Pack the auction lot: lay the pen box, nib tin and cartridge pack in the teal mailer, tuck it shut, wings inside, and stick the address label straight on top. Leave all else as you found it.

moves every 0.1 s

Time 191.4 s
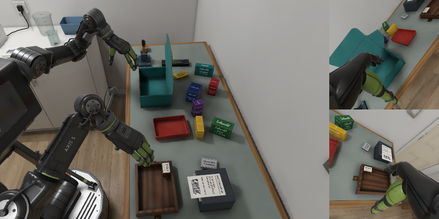C546 R474656352500600500596500471096t515488623i521606624m504606625r487607622l472604602e412638299 L451649462500600500404500529096t515512623i521394624m504394625r487393622l472396602e385654500

R499499499 L499499499
R499496499 L499496499
R499489499e501490501 L499488499e500491500
R498481500e500482501 L498480500e499483500
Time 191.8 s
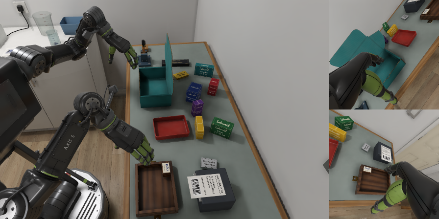C546 R474653352500600500596500471096t515488623i521606624m504606625r487607622l472604602e412636299 L451646462500600500404500529096t515512623i521394624m504394625r487393622l472396602e386652500

R498475499e500477501 L498476500e499478500
R498477499e501478501 L499477499e500479500
R499480499e500480501 L499479499e500481499
R499488499e500486501 L499487499e498488499
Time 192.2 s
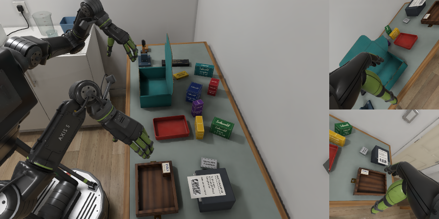C546 R474644352500600500596500471096t515488623i521606624m504606625r487607622l472604602e412626299 L451636462500600500404500529096t515512623i521394624m504394625r487393622l472396602e386642500

hold
hold
R498498500
hold
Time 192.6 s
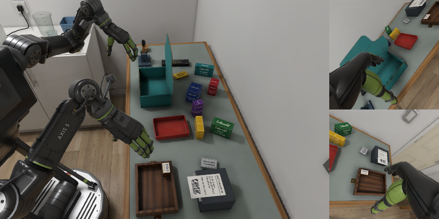C546 R474643352500600500596500471096t515488623i521606624m504606625r487607622l472604602e412625299 L451636462500600500404500529096t515512623i521394624m504394625r487393622l472396602e385641500

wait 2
R499499498
R498499497 B500501501
R497499496 B501502502
R496499496 B501503502
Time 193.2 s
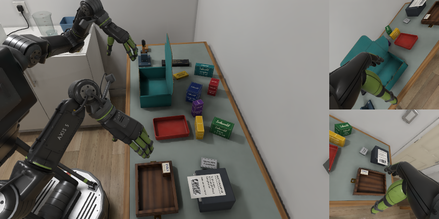C546 R474643351500600500596500471096t515488623i521606624m504606625r487607622l472604602e412625299 L451636463500600500404500529096t515512623i521394624m504394625r487393622l472396602e385641501

R496499495500501500500 B501504502
R496499494 B502504502
R495498492 B502504503
R495499490 B502505504
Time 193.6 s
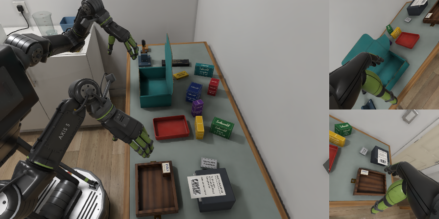C546 R474643351500600500596500471096t515488623i521606624m504606625r487607622l472604602e413626298 L452636465500600500404500528096t515512623i521394624m504394625r487393622l472396602e385641502

R494499490500501500500 B502506504
R493499491 B502507504
R493499490500501500500 B502507505
R493499489500501500500 B503508505
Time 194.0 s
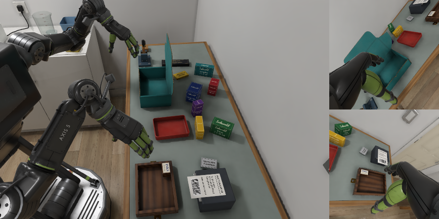C546 R474643352500600500596500471096t515488623i521606624m504606625r487607622l472604602e414627298 L452636469500600500404500527096t515512623i521394624m504394625r487393622l472396602e385641506

R493499486500501500500 B503509505
R492499486500501500500 B503509506
R491499486500502500500 B503509507
R491498485 B504510507
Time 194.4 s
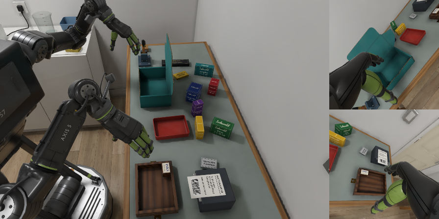C546 R474643352500600500596500471096t515488623i521606624m504606625r487607622l472604602e415628298 L453636475500600500403500525096t515512623i521394624m504394625r487393622l472396602e385641510

R491499484500501500500 B504511507
R491499483500501500500 B504511507
R490499483500502500500 B504511507
R489499482500502500500 B504512508
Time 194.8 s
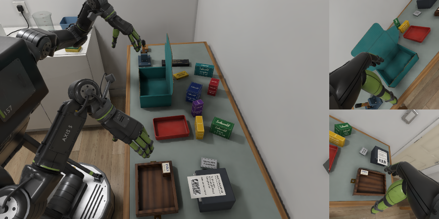C546 R474643351500600500596500471096t515488623i521606624m504606625r487607622l472604602e417629298 L454636481500600500403500523096t515512623i521394624m504394625r487393622l472396602e386641515

R489499481 B504513509
R489499480500502500500 B505513509
R489499481e490499484 B505513508
R488499480500502500500 B505514509
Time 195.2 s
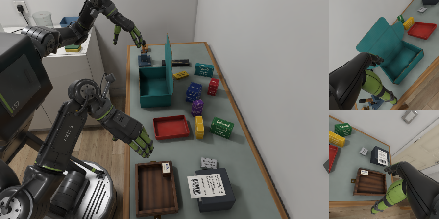C546 R474643351500600500596500471096t515488623i521606624m504606625r487607622l472604602e418630298 L455636489500600500402500520096t515512623i521394624m504394625r487393622l472396602e386641521

R488499479500502501500 B505514509
R488499479500502501500 B505514510
R488499478500502500500 B505515510
R487499477500502500500 B505515510
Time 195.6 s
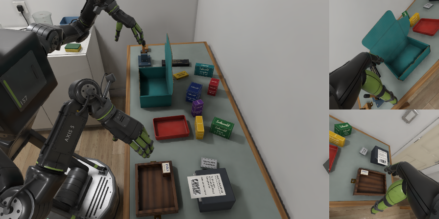C546 R474643352500600500596500471096t515488623i521606624m504606625r487607622l472604602e419631298 L456636498500600500401500517096t515512623i521394624m504394625r487393622l472396602e385641527

R487499478500502500500 B505515510
R487499477500502500500 B505516510
R487499476500502500500 B506516510
R487499476500502500500 B506516511
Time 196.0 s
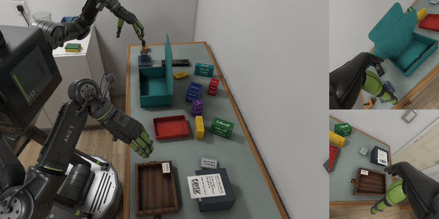C546 R474643352500600500596500471096t515488623i521606624m504606625r487607622l472604602e419632299 L456636507500600500401500514096t515512623i521394624m504394625r487393622l472396602e385641534

R487500477500502500500 B506516511
R486499476500502500500 B505516511
R486499475500502500500 B505516511
R486499475500502500500 B506516511
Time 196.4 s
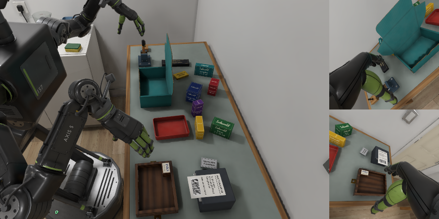C546 R474643352500600500596500471096t515488623i521606624m504606625r487607622l472604602e418632300 L456636517500600500401500511096t515512623i521394624m504394625r487393622l472396602e384641542

R486499476500502500500 B506517510
R487500476500503501500e477494482 B506517510
R487499476 B506516511
R487499476500502500500 B506516511
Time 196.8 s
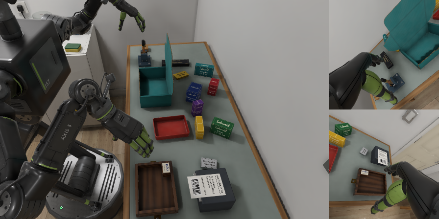C546 R474643352500600500596500471096t515488623i521606624m504606625r487607622l472604602e415630300 L456636527500600500400500507096t515512623i521394624m504394625r487393622l472396602e383641549

R486499476500502500500 B505516511
R486499476500502500500 B505516511
R486499476500502500500 B506516511
R487499476500503500500 B506516510
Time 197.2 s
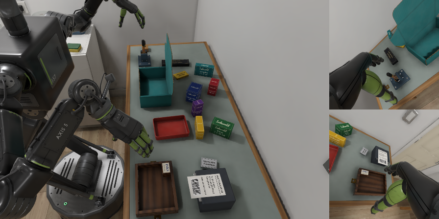C546 R474643352500600500596500472096t515488623i521606624m504606625r487607622l472604602e410627302 L455636536500600500400500504096t515512623i521394624m504394625r487393622l472396602e382641557

R488499478 B506516510
R488500478500502500500 B505516510
R488499478500502500500 B505515510
R487499478500502500500 B505515510
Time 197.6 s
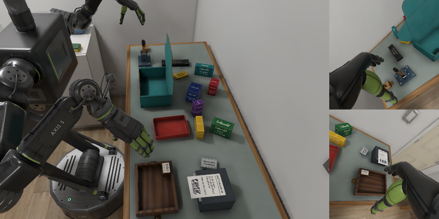C546 R474643352500600500596500471096t515488623i521606624m504606625r487607622l472604602e403621304 L455636546500600500400500501096t515512623i521394624m504394625r487393622l472396602e380641564

R487499478500502500500 B505515510
R489500479500502500500 B505514510
R490499480500502500500 B505514509
R489499480500502500500 B505514509
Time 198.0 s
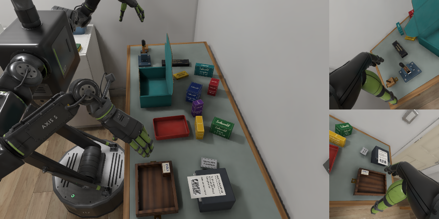C546 R474643352500600500596500471096t515488623i521606624m504606625r487607622l472604602e395610308 L453636554500600500400500498096t515512623i521394624m504394625r487393622l472396602e379641570

R490499481 B505513509
R490499482500502500500 B505513509
R490500482 B504512508
R491499483500501500500 B504512507
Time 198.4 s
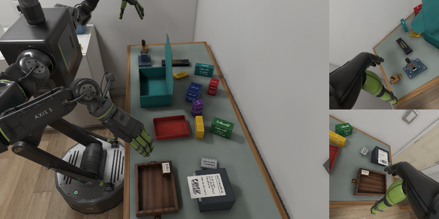C546 R474643352500600500596500471096t515488623i521606624m504606625r487607622l472604602e388599315 L452636562500600500400500495096t515512623i521394624m504394625r487393622l472396602e377641576

R491499482500502500500 B504512507
R492499484 B504511508
R492500485500501500500 B504510507
R493500485500502500500e483485506 B504510507
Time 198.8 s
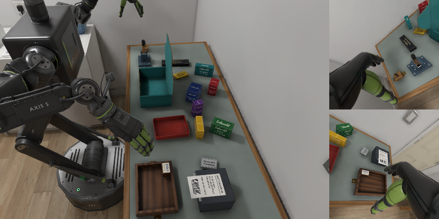C546 R474643353500600500596500472096t515488623i521606624m504606625r487607622l472604602e383592322 L451636569500600500400500493096t515512623i521394624m504394625r487393622l472396602e376641581

R493499486 B503509506
R494499488500501500500 B503508506
R494499488 B503508505
R494500488501501500500 B503508505
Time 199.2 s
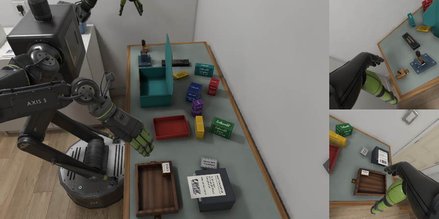C546 R474643353500600500596500472096t515488623i521606624m504606625r487607622l472604602e381587329 L450636574500600500400500491096t515512623i521394624m504394625r487393622l472396602e375641585

R495500489 B502507505
R496500491500501500500 B502506504
R496500492 B502506504
R497499492500501500500 B502505503
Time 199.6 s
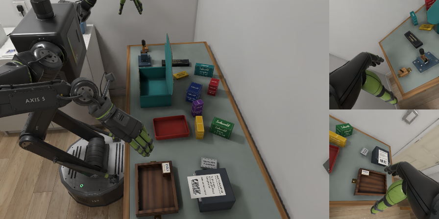C546 R474643353500600500596500472096t515488623i521606624m504606625r487607622l472604602e379585333 L449636577500600500400500490096t515512623i521394624m504394625r487393622l472396602e374641588

R497499493 B502504503
R498500494 B501504502
R498500496 B501504502
R498499497500501500500
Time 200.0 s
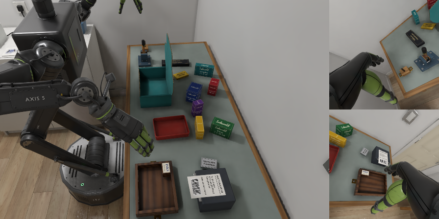C546 R474643353500600500596500472096t515488623i521606624m504606625r487607622l472604602e378584336 L449636580500600500401500489096t515512623i521394624m504394625r487393622l472396602e373641589

R499499498 B501501501
R500500498
hold
hold
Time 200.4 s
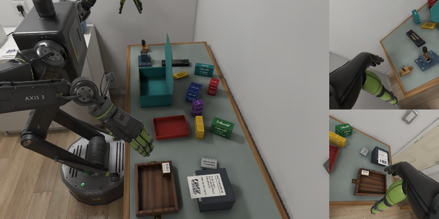C546 R474643352500600500596500471096t515488623i521606624m504606625r487607622l472604602e378584336 L449636580500600500401500489096t515512623i521394624m504394625r487393622l472396602e373641590

R500500500
hold
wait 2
L501500500
L502501501499501500500
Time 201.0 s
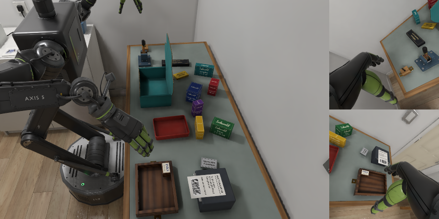C546 R474643352500600500596500471096t515488623i521606624m504606625r487607622l472604602e378584336 L449636580500600500401500489096t515512623i521394624m504394625r487393622l472396602e373641590

L503504501498502501500e503504499
L505507502497504501500e506507498
L508509503496506501500e509509497
L511512503495508501500e512511496
